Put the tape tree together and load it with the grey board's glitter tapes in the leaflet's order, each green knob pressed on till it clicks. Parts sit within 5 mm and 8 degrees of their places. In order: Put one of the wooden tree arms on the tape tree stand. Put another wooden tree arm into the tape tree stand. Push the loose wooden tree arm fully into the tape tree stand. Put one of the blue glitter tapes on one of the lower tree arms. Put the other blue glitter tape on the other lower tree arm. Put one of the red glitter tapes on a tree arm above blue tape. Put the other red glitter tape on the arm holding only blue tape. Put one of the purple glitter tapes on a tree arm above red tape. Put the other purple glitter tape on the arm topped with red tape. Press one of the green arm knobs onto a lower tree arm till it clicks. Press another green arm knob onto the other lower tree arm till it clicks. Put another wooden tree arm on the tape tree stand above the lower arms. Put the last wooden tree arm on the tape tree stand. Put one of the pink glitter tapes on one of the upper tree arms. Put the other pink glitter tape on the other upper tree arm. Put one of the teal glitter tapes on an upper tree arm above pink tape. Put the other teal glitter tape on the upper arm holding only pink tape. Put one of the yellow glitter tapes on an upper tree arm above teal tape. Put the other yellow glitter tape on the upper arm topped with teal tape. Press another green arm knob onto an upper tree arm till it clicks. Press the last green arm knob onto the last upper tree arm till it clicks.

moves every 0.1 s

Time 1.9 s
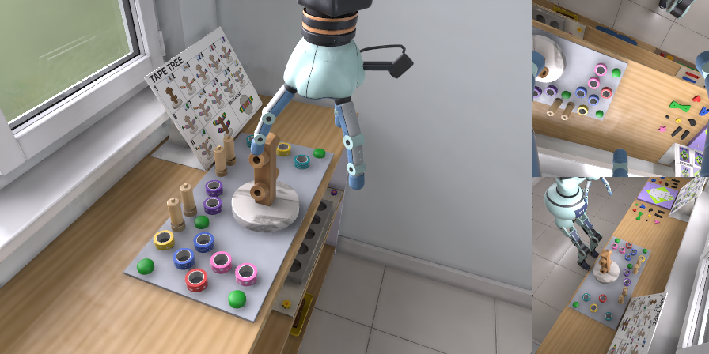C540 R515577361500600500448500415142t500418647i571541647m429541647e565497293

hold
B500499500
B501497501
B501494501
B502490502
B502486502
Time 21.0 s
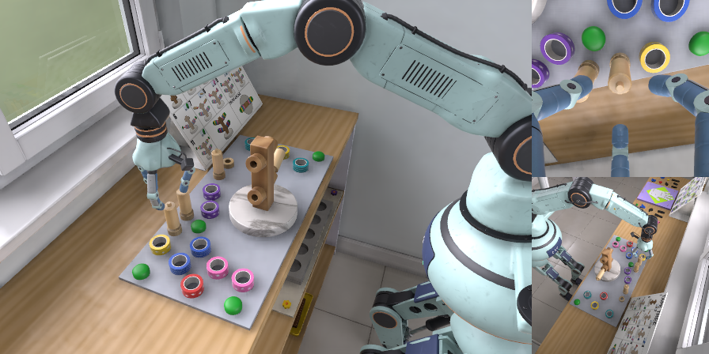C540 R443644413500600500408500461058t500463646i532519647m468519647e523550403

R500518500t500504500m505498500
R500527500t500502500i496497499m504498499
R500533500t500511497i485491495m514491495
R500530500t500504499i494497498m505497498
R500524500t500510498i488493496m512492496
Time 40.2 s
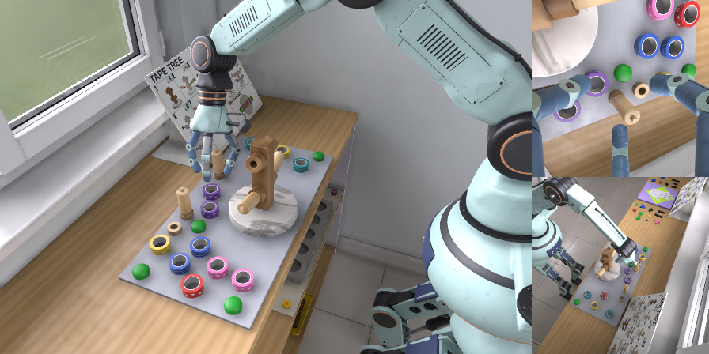C540 R466640424493594466411479459062t500461646i534520646m466519647e537535418

R487526457517493498500
R489527458517493498500
R492526461516493498500
R495524466515494498500
R497520473512495499500
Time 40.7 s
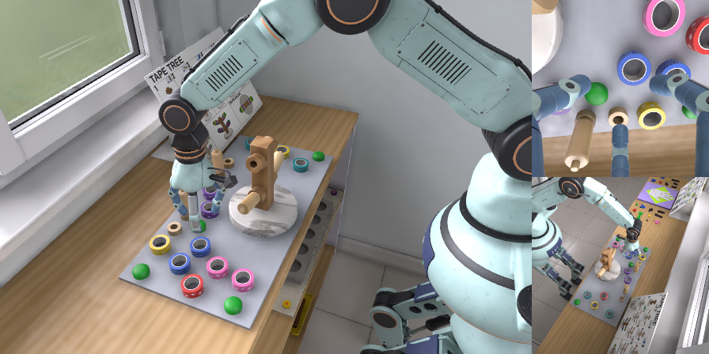C540 R461654404500600495417497444062t500461646i534520646m466519647e529539401

R499515482
R500509490
R500504497
R500501499500500500500
R500500500
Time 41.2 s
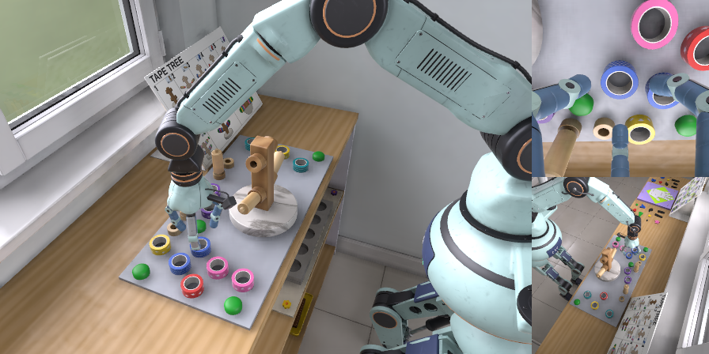C540 R460658399500600500418500443062t500461646i534520646m466519647e527541397

hold
R500504501
R500510501
R500517500
R500521500
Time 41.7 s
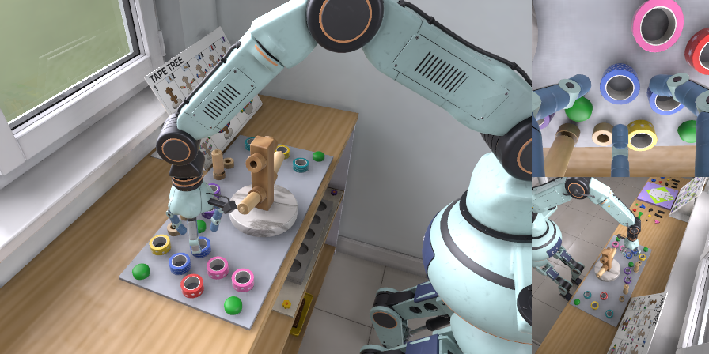C540 R460662399500600500418500443062t500461646i534520646m466519647e525543398

R500522501
R500519501
R500513500
hold
hold
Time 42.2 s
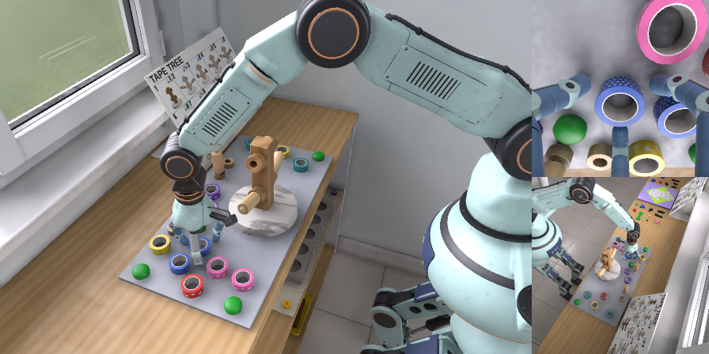C540 R460671399500600500418500443062t500461646i534520646m466519647e522549398

hold
Rt500506500i495497500m505497500
Rt500512500i490494500m510494500
Rt500512500i490494500m510494500
Rt500502500i499499500m502499500
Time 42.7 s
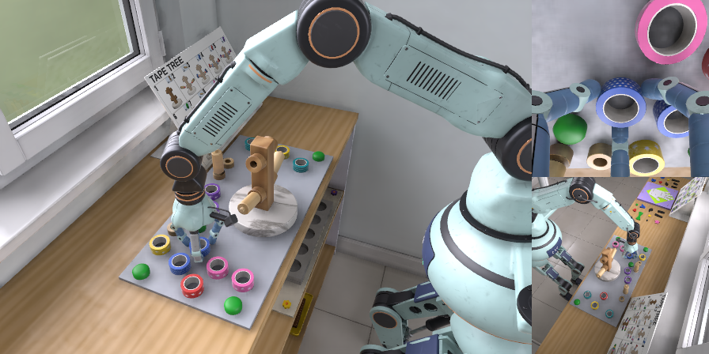C540 R460670399500600500418500443043t500471647i526515647m474515647e522548398

Rt500510497i487493495m513493495
Rt500522490i473484485m528484484
Rt500533483i461478473m539478472
Rt500531483
Rm536478474
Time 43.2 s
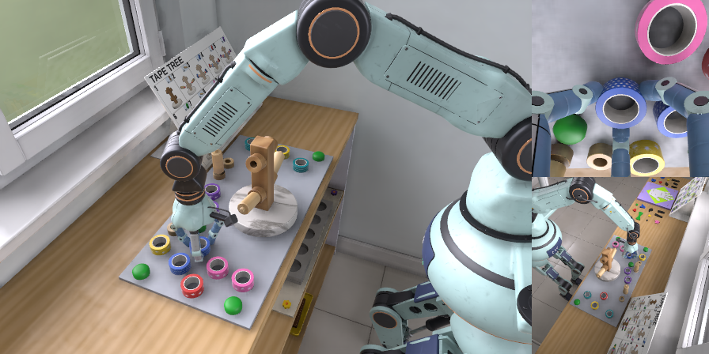C540 R460670399500600500418500443038t500474645i524513645m477514645e522548398

R500494500
R500486501
R501477505494502501500
R503472511488505501500
R506466521485506502500
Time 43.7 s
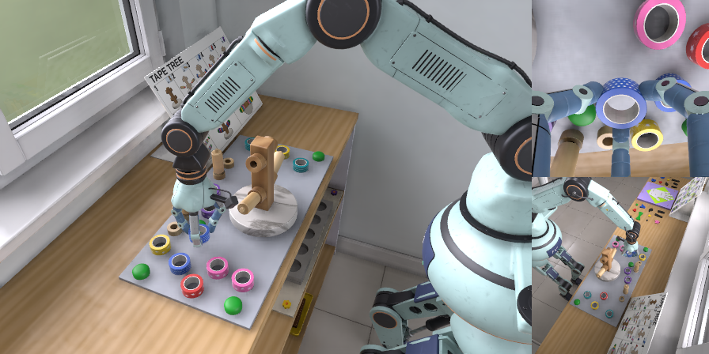C540 R461660402499599489416493447038t500474645i524514645m477514645e526543401

R508461528483506502500
R511459533482506502500
R513458538481507502500
R515461540482507502500
R516463541482506501500
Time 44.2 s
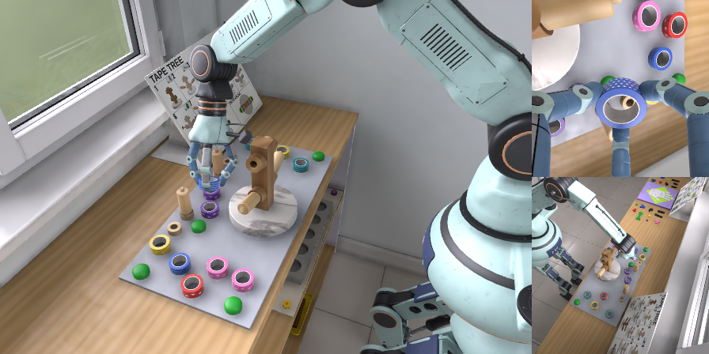C540 R468638420491591458411474463038t500474645i524514645m477514645e537533417

R518466541483506501500
R521469543483506502500
R526474544483506502500
R529479546482506501500
R533487546482507501500
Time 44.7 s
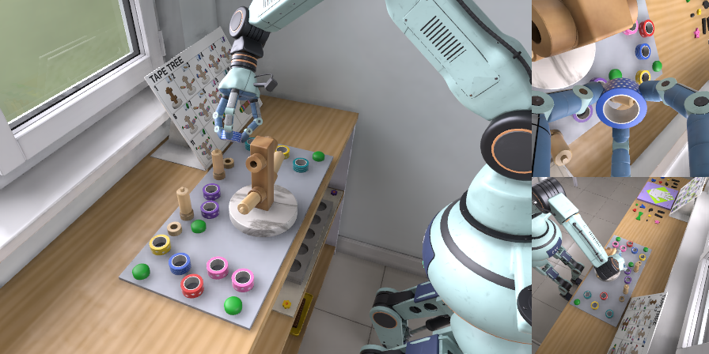C540 R480623443482573434409463483038t500474645i524514645m477514645e547533433

R536496544482507502500
R540509539482506502500
R541520534482506502500
R540531525482507501500
R537538517483506501500
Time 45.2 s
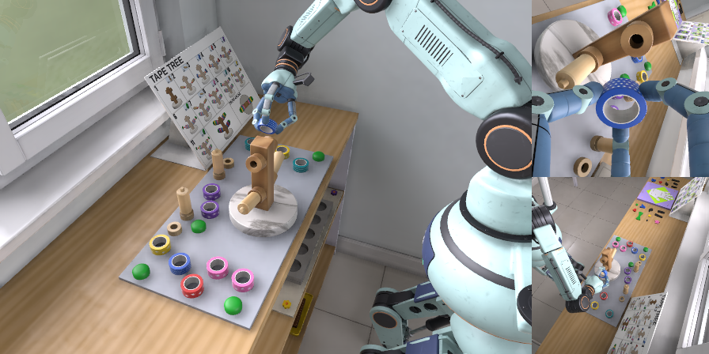C540 R501631460470547417410458509038t500474645i524514645m477514645e555546454

R530539510485505502500
R524536504487505501500
R515526500489504501500
R509516499492503501500
R504508499
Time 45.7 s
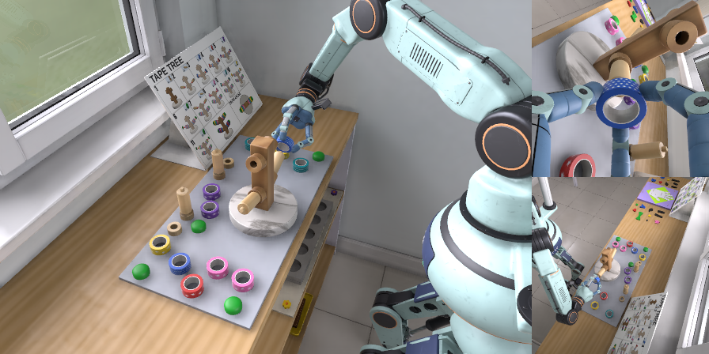C540 R510645462463528412412459524038t500474645i524514645m477514645e559563465

hold
R500500500500500500500
hold
R499501499
R496502494
R493504488
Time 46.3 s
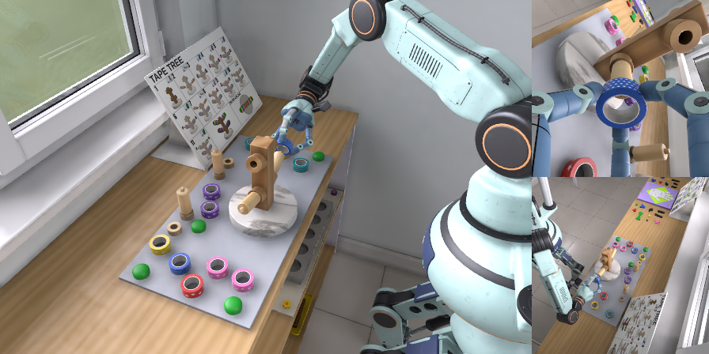C540 R509646460463528412412459524038t500474645i524514645m477514645e558564465

R492504487
R494504487500500499500
R494505485
R492506481
R491507479
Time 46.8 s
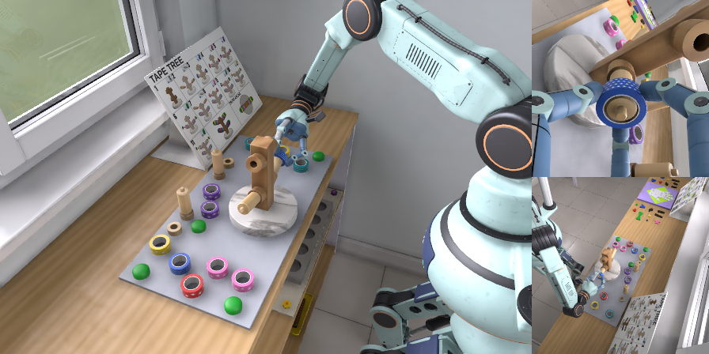C540 R505649451463529412412460524038t500474645i524514645m477514645e554563462

R491506479
R492505482
R493505485
R495504489
R497502493
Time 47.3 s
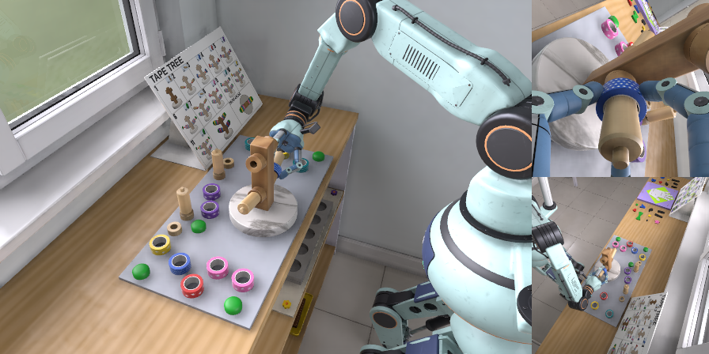C540 R502651443463529412412460524038t500474645i524514645m477514645e550562458

R499501497
hold
hold
R499501498t500515494i479488490m520487490
Rt500499500i499500500m501500500
Rt500498500i502501500m498501500
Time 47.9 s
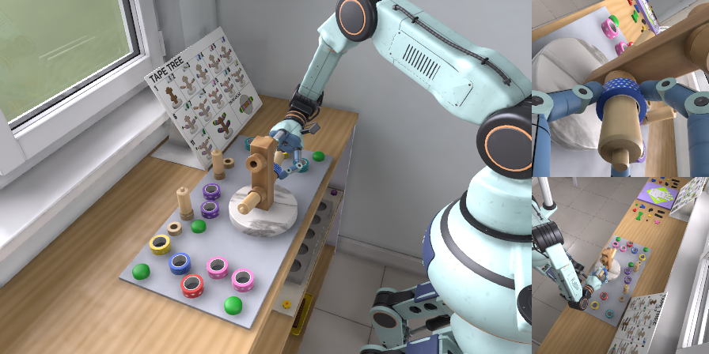C540 R501651443463529412412460524039t500473645i525515646m477514645e550562458

Rt500496500i503502500m497502500
Rt500491500i507504500m492505500
R500500499t500489501i509505501m490505501
Rt500492501i506503501m493504501
Rt500497501
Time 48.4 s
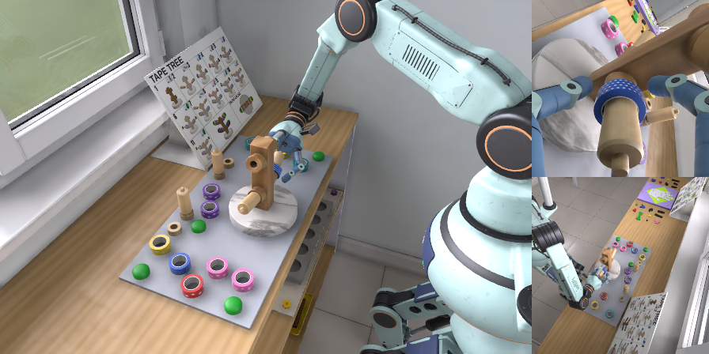C540 R501652442463529412412460524061t500462646i533520646m467519646e550562458

R502499504m499500500
R505496511
R508493519
R511491526
R512489530501500500500
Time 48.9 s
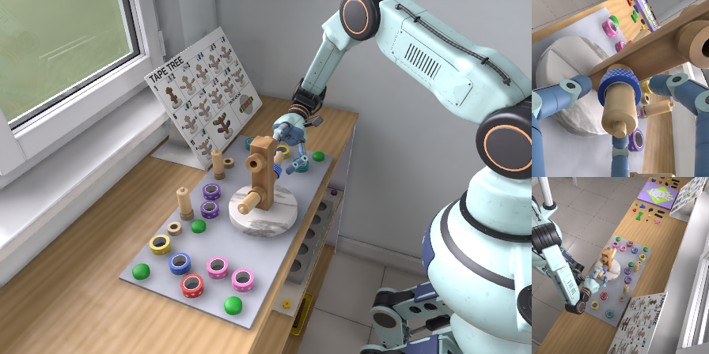C540 R504649450463529412412460524062t500461646i534520647m466519646e553562461

R512488532503499500500
R504482528507497499500
R491474522512496498500
R476470510516494498500
R464472495517494498500
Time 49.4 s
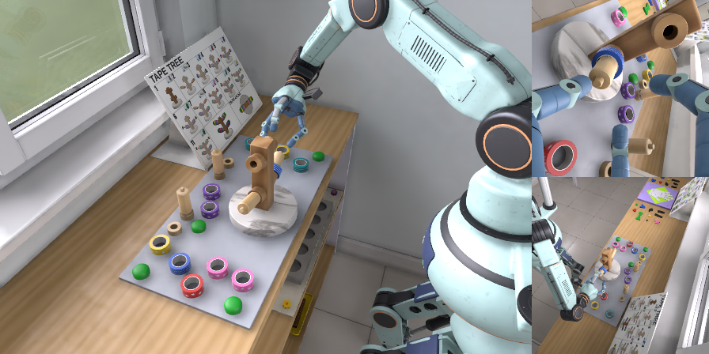C540 R503638463469544416410459512062t500461646i534520647m466519646e556555459

R458476482518494497500
R457483472517494497500
R459491466516495498500
R461497461516495498500
R464502459516495498500
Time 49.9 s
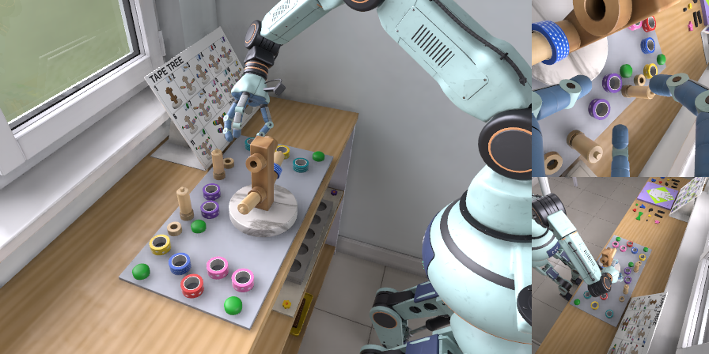C540 R481631448480570431408463489062t500461646i534520647m466519646e546541441

R467506458516495498500
R469510455516495498500
R472513455515495498500
R473515454515495498500
R476517454516495498500
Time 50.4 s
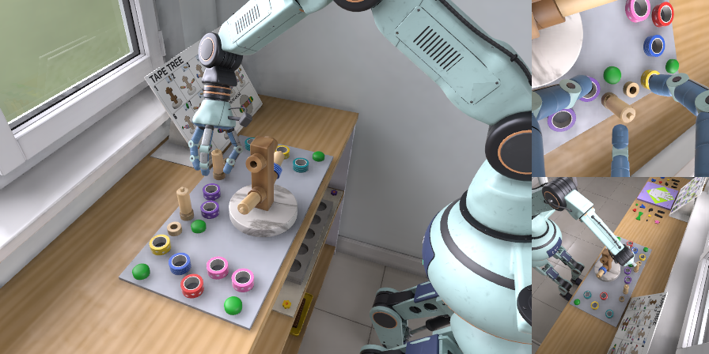C540 R465638425489587452408472471062t500461646i534520647m466519646e537537423

R478520453516495498500
R480521454516495498500
R481523454517495497500
R482524454518494497500
R485524456517494498500
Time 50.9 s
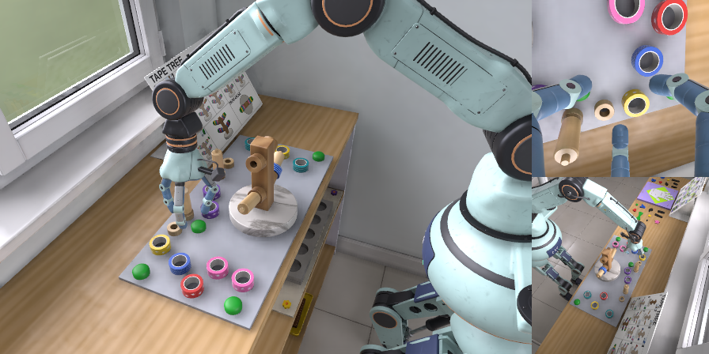C540 R454650400497598481411489455062t500461646i534520647m466519646e528541404

R488521463515495498500
R491517471513496499500
R495513481508498499500
R498508488504499500500
R499503496
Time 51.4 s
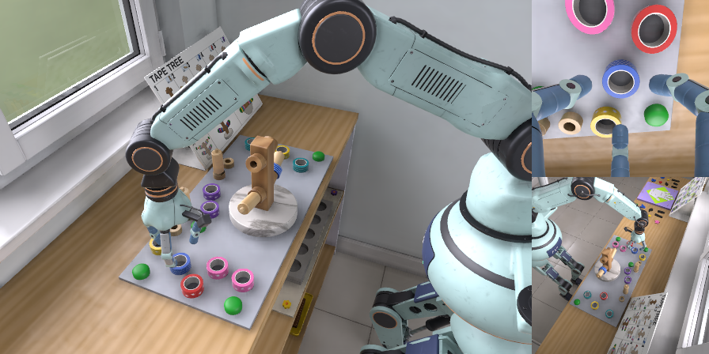C540 R450658387500600499414500449062t500461646i534520647m466519646e522548391

hold
hold
hold
R500506500t500502500i496498500m503498500
R501514501t500509498i488493497m512493497
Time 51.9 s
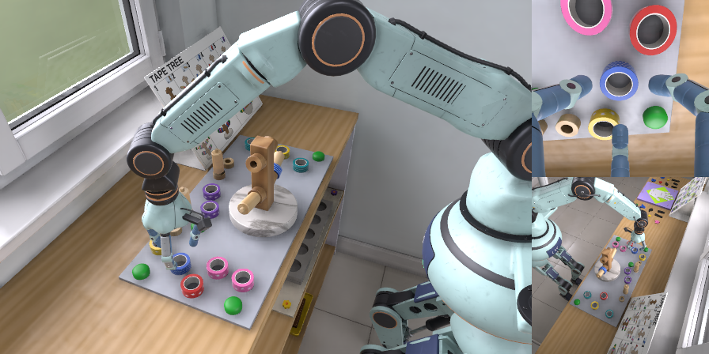C540 R450660387500600500414500449059t500462646i532519647m467519646e522549391

R501520501t500504499i495497499m505497499
R500522500t500500501i501501500m499501500
R500520500m495503502
R501516500t500497501
R501509500
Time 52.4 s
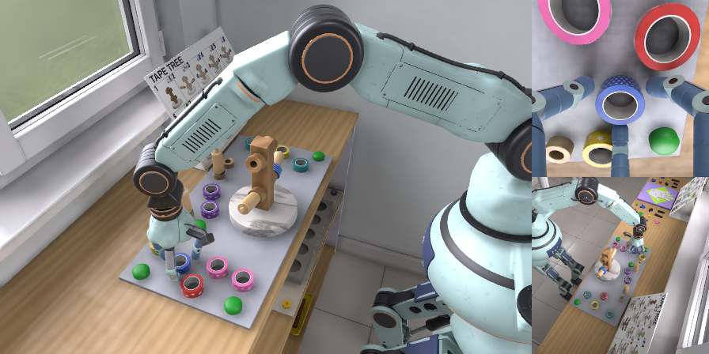C540 R451670387500600499414500449056t500464647i531518646m469518647e519555391

hold
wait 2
Rt500512500i491494500m510495500
Rt500508498i491494498m511494497
Rt500504500i497498500m504498500
Rt500501500i499500500m501499500
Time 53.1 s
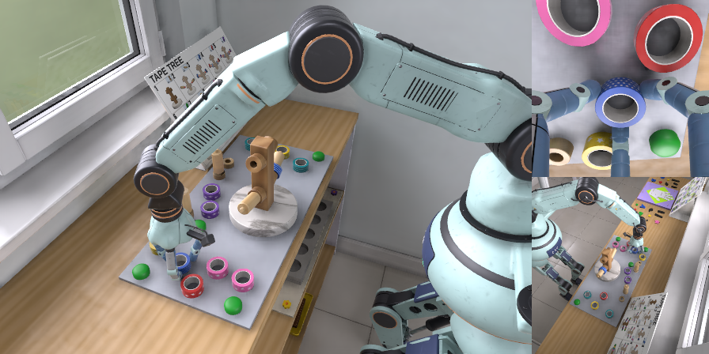C540 R451670387500600499414500449043t500470646i526514646m475514646e519555391

Rt500515495i483491493m517490493
Rt500528488i468482482m532481481
Rt500533482i461478472m539477471
Ri463478473m538478472
R500496500t500530484i464479475m536479474
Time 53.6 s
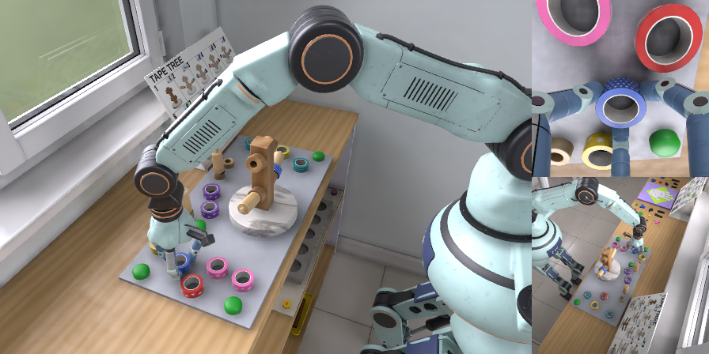C540 R451670387500600499414500449038t500474645i524514645m477514646e519555391

R500490500t500529485m535479475
R500485500502498498500i464480476
R501482500506496494500
R503481500509494491500
R505482501512493489500
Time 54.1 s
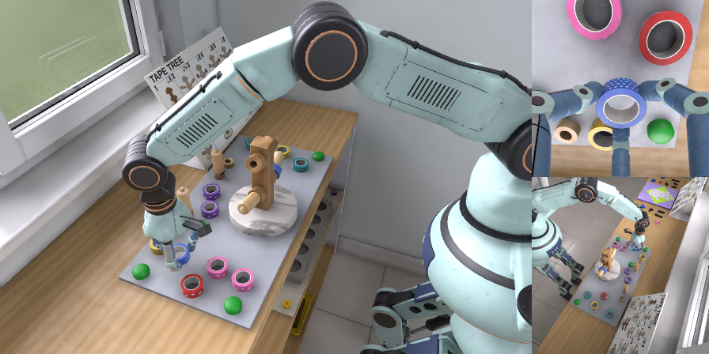C540 R452662387507599507418510444038t500474645i524514645m477514646e520553389

R508485501513493488500
R511486502513492488500t500528486i465480477m534479476
R512487502513492488500
R514488503513492487500
R515490503513492488500
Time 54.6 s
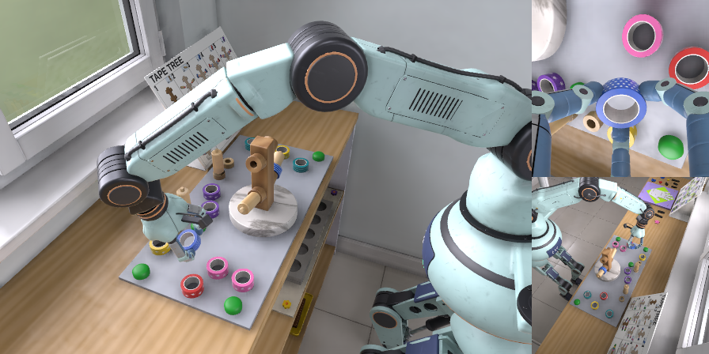C540 R458654389525591532432540439038t500474645i524514645m477514646e518558382

R517491504513492488500
R518492504513492487500
R518492504513492487500
R518493503513492488500
R518494504513492488500
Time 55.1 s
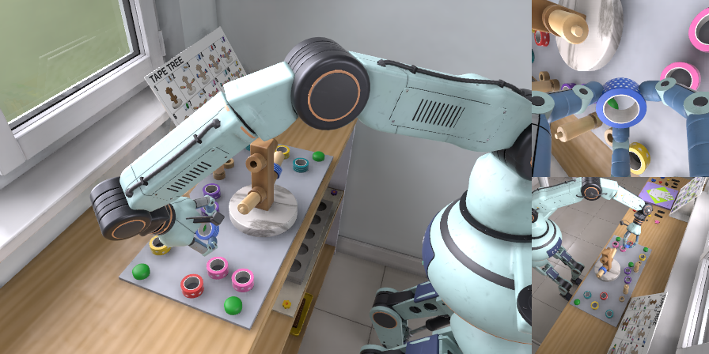C540 R468649392537574557453567443038t500474645i524514645m477514646e518561375

R518495504513492487500
R518495504513492488500
R518496504513492488500
R517497504513492488500
R516498503513492488500
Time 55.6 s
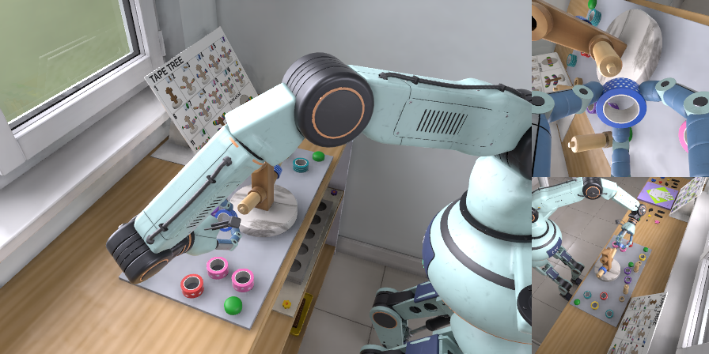C540 R477646395540549578478587456038t500474645i524514645m477514646e518564369

R514498502512492488500
R510499502510494490500
R506500502508495493500
R503500500505497495500
hold
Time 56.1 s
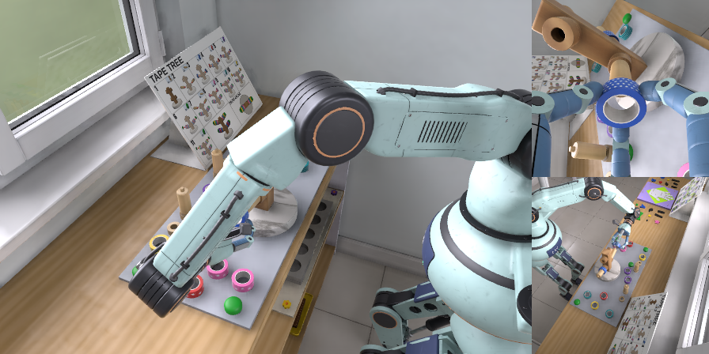C540 R482645397537529588497595470038t500474645i524514645m477514646e517569365

R500501500
hold
hold
R502501505500499500500
R504503510
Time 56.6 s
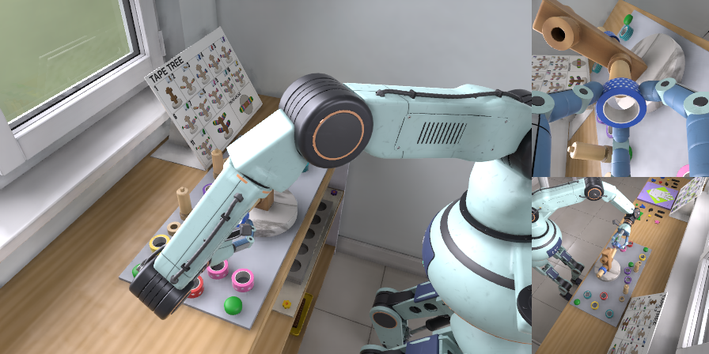C540 R482645397537528589498596471038t500474645i524514645m477514646e517569366

R505503512
R505504513
R506505515500500501500
R508506519
R509506521
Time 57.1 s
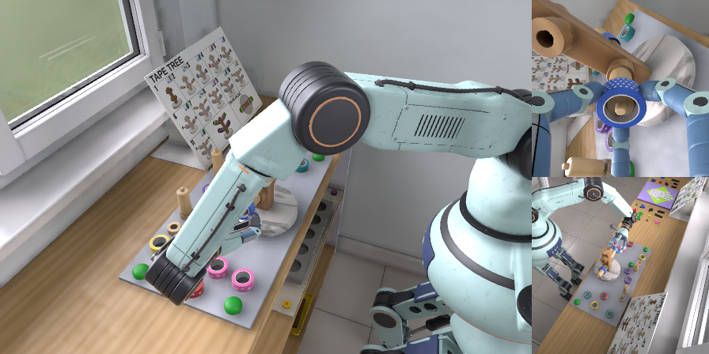C540 R486648405536528589497596471038t500474645i524514645m477514646e517566370

R509506521
R507505519
R506504515
R505504511
R503503507
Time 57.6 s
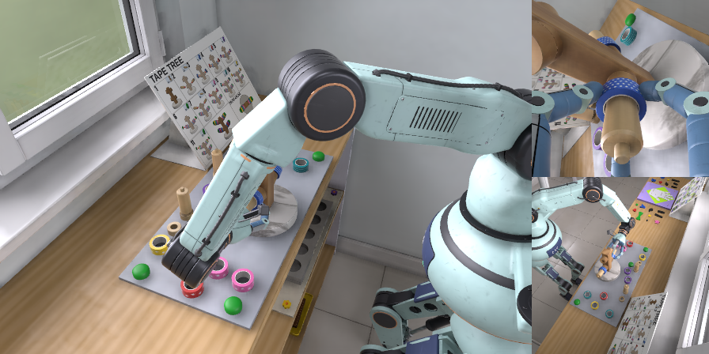C540 R489651415536528589497596471038t500474645i524514645m477514646e517565375

R502501504
hold
hold
Rt500515494i481489491m519488491
Rt500499500i499500500m501500500
Rt500498500i502501500m498501500
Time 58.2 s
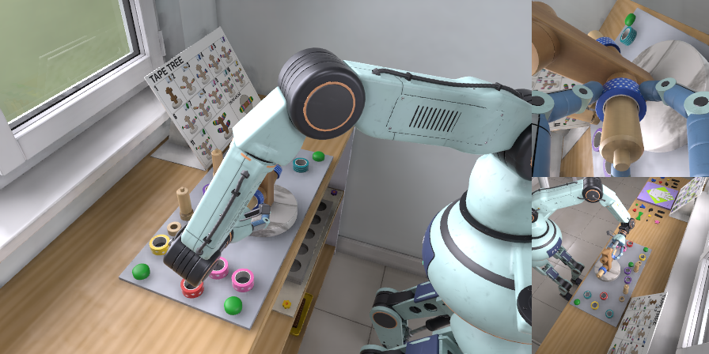C540 R490651415536529589497595470039t500473646i524514646m476514646e517564375

Rt500496500i503502500m497502500
Rt500491500i508504500m491505500
Rt500489500i509505500m490505500
Rt500492501i507503501m493504501
Rt500497501i503501501
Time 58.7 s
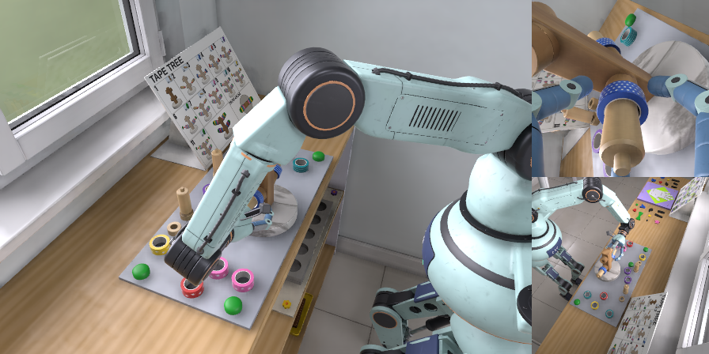C540 R490651416537528589497596471061t500461646i533519646m467520646e517564376

R498499496m499500500
R495496489m500499500
R492493481
R490491475
R488491473499500500500
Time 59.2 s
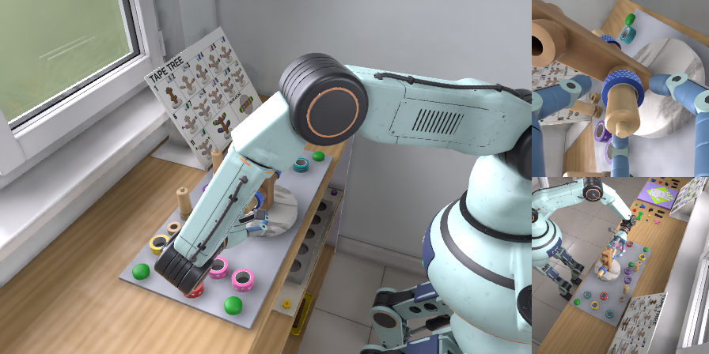C540 R487648408537528589497596471062t500461647i534519647m466519647e517565372

R488491472497499501500
R489492475493499502500
R490494480487498503500
R490496483484497504500
R489499484483497505500
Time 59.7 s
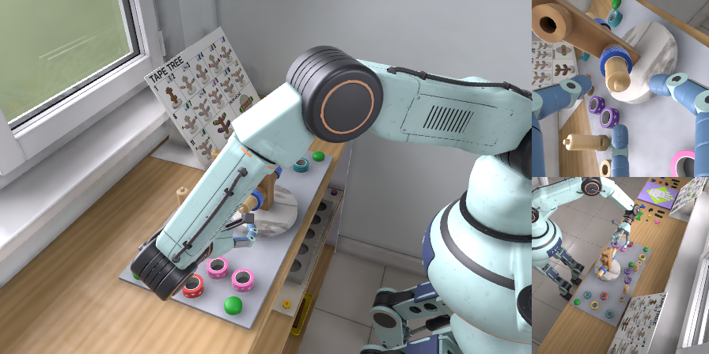C540 R481645396532545584494589455062t500461647i534519647m466519647e520559367

R488501484482497505500
R488503484482497505500
R488504485482497505500
R487505487483497505500
R487507487482497505500
